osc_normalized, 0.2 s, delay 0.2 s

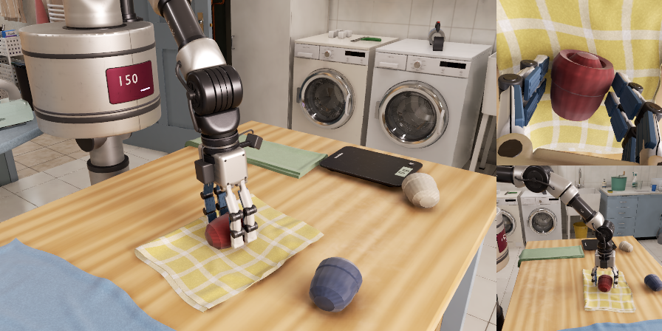R 631 -176 899, 6 5 -100, 94 -33 4, 80. Camera 1101 -721 1334, -56 72 -40, 79 61 -1

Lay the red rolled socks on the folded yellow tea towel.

[-0.039, 0.001, 0.217, 0.000, 0.000, 0.000, -0.33]
